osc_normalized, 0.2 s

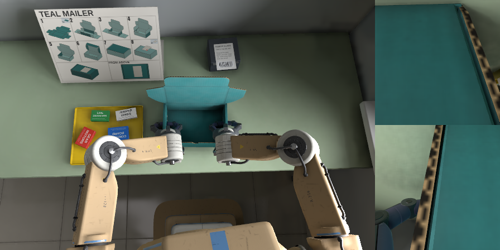R 506 -98 832, 67 -9 -74, 3 99 -10, 5, tips 0 -12 130, 0 10 129. L 514 130 824, 68 10 -73, -4 99 10, 4, tips 0 13 131, 0 -8 127. Base. Camera 158 55 1930, 30 -1 -96, -4 -100 0

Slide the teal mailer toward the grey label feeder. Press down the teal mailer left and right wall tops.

[-0.001, 0.003, -0.031, 0.000, 0.000, 0.000, 1.00, 0.000, 0.000, 0.000, 0.000, 0.000, 0.000, 0.000, 0.000, 0.000, 0.000, 0.000, 0.000, 0.99, 0.000, 0.000, 0.000, 0.000, 0.000, 0.000, 0.000, 0.000, 0.000]
